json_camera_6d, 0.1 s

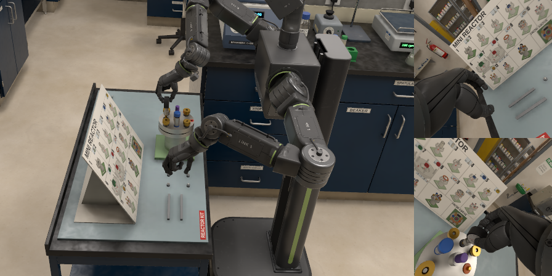R -145 -139 1774, -9 82 57, -100 -5 -9, 13, tips 12 27 104, 21 52 105, 5 52 106, -9 36 47, -18 35 43. L -87 98 1490, -8 82 57, 100 4 8, 33, tips 12 -17 104, 20 -62 106, 5 -62 105, -8 -34 55, -18 -33 50. Base. Camera 1146, 8 -82 -57
{"right": {"position": [-0.145, -0.139, 1.774], "rotation": [0.043, 0.577, -0.815, -0.995, -0.046, -0.085], "gripper": 0.013, "thumb": [0.012, 0.027, 0.104], "index": [0.021, 0.052, 0.105], "middle": [0.005, 0.052, 0.106], "ring": [-0.009, 0.036, 0.047], "little": [-0.018, 0.035, 0.043]}, "left": {"position": [-0.087, 0.098, 1.490], "rotation": [-0.044, -0.576, 0.816, 0.996, 0.042, 0.083], "gripper": 0.033, "thumb": [0.012, -0.017, 0.104], "index": [0.020, -0.062, 0.106], "middle": [0.005, -0.062, 0.105], "ring": [-0.008, -0.034, 0.055], "little": [-0.018, -0.033, 0.050]}, "base": [0.000, 0.000, 0.000]}

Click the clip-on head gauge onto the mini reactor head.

{"right": {"position": [-0.145, -0.139, 1.775], "rotation": [0.060, 0.581, -0.812, -0.993, -0.049, -0.109], "gripper": 0.000, "thumb": [0.014, 0.049, 0.095], "index": [0.019, 0.042, 0.102], "middle": [0.005, 0.039, 0.099], "ring": [-0.009, 0.035, 0.047], "little": [-0.018, 0.035, 0.042]}, "left": {"position": [-0.087, 0.098, 1.490], "rotation": [-0.044, -0.576, 0.816, 0.996, 0.042, 0.084], "gripper": 0.032, "thumb": [0.012, -0.016, 0.104], "index": [0.020, -0.062, 0.106], "middle": [0.005, -0.062, 0.105], "ring": [-0.009, -0.034, 0.055], "little": [-0.018, -0.033, 0.050]}, "base": [0.000, 0.000, 0.000]}
